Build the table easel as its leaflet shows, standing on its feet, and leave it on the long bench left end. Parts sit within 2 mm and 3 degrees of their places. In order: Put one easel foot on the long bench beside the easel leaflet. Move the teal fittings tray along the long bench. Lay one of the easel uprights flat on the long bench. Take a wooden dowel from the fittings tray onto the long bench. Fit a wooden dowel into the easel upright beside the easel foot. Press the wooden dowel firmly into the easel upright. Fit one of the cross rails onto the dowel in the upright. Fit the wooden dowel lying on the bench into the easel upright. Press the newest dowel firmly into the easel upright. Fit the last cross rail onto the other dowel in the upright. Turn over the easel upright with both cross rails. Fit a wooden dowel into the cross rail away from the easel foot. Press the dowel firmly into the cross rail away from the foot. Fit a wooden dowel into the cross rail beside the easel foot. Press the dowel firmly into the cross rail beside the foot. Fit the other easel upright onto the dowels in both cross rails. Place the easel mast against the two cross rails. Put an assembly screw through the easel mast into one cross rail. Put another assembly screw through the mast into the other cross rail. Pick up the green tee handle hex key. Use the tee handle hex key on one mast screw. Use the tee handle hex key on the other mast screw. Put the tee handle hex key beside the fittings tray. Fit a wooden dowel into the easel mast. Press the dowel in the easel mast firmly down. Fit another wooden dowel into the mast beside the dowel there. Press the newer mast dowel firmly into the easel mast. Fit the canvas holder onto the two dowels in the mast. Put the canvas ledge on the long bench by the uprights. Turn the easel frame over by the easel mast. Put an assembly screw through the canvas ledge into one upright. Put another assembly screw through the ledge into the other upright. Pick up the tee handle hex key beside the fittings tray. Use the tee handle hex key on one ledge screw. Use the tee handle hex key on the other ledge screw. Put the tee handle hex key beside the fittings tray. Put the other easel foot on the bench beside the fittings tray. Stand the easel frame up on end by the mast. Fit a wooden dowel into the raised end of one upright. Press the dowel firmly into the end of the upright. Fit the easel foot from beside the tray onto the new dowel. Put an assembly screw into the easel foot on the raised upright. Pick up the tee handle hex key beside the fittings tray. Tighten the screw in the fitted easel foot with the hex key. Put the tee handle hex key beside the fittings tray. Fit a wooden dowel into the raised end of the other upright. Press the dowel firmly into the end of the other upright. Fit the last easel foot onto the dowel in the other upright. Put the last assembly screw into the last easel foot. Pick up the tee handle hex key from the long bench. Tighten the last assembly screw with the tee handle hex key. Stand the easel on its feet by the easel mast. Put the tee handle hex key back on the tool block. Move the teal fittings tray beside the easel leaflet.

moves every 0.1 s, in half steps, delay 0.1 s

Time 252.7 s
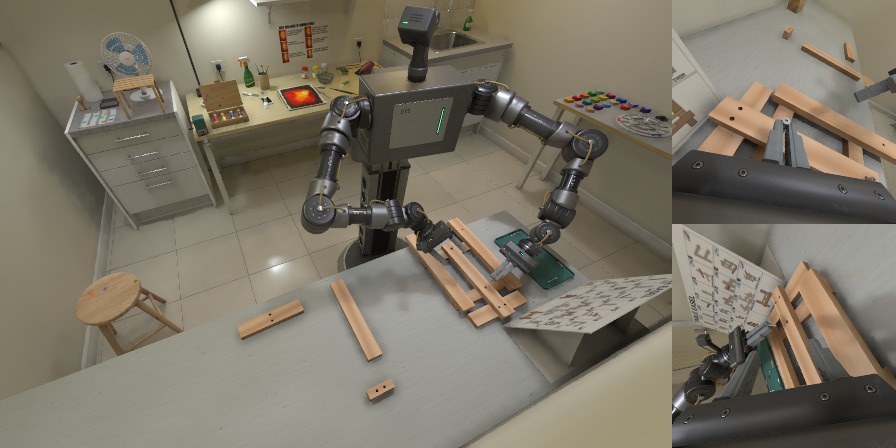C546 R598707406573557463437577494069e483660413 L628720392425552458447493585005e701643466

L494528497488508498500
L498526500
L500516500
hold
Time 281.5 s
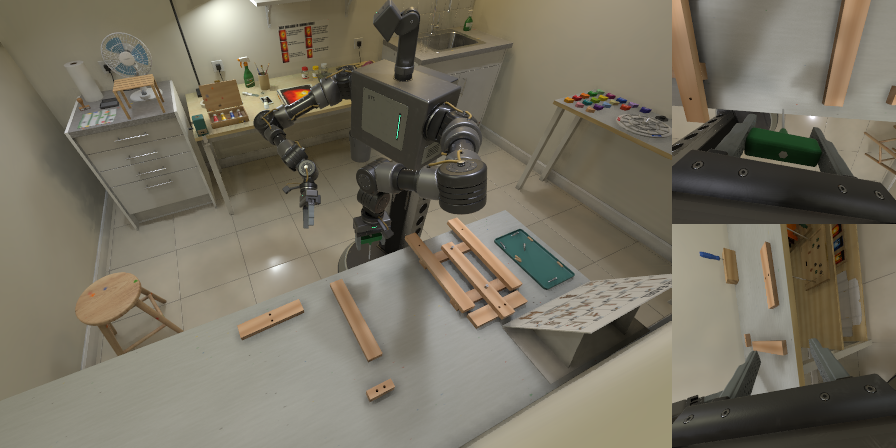C546 R475707439504557418464577552069e424660539 L532699412502600501404502470075e579605379

R502498500 B500500580
B500500581
L502498500 B500500583
R500500500 B500500583
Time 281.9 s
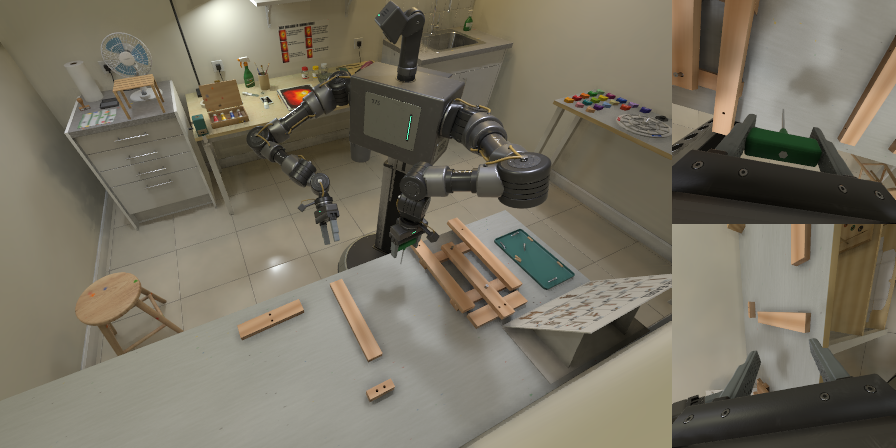C546 R499707420524557422452577542069e426660503 L561699408502600501414502448075e616605387

B500500581
B500500581
B500500579
B500500576
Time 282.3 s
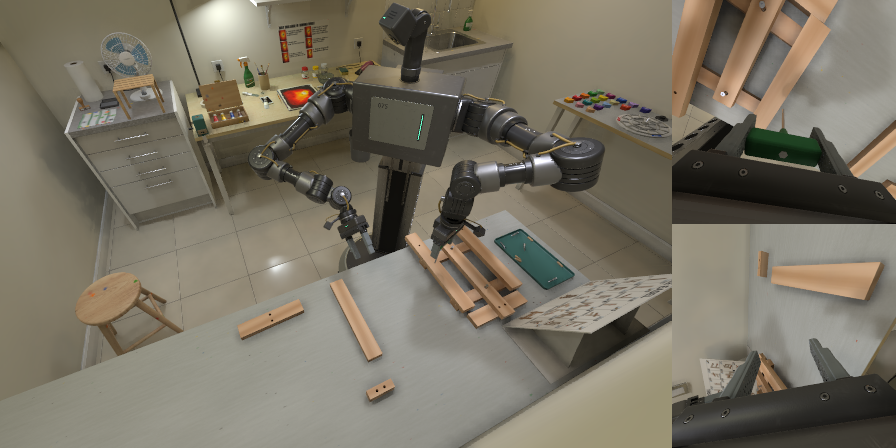C546 R528707407542557430443577529069e437660470 L591699410502600502430502429075e649605404

B500500572
B500500567
B500500562
B500500557
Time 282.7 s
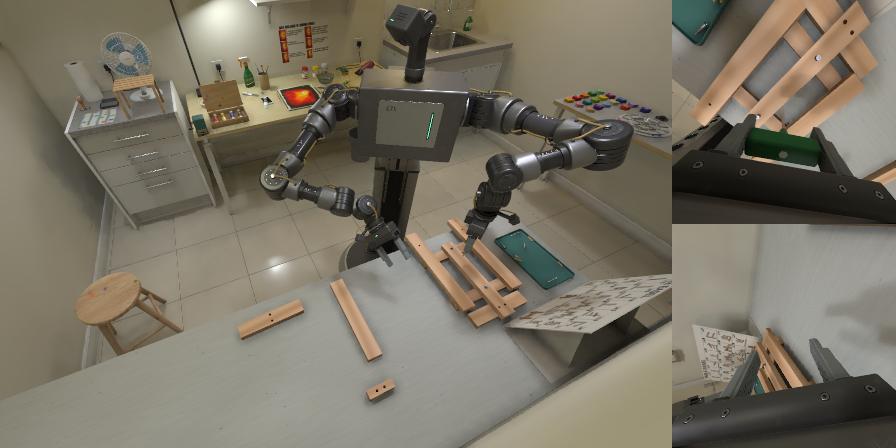C546 R556707401556557441438577516069e452660444 L617699418501600502447502415075e673605424

L498500500 B500500550
B500500544
B500500537
R496500501 B500500530
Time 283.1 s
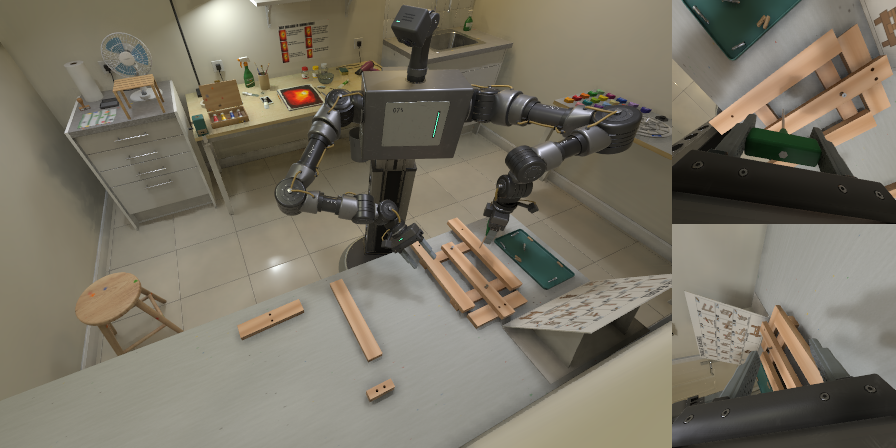C546 R575707401565557449437577507069e465660429 L632699427501600502460502408075e687605439

B500500521
L498498500 B500500513
R498498500 L496498499 B500500506
hold
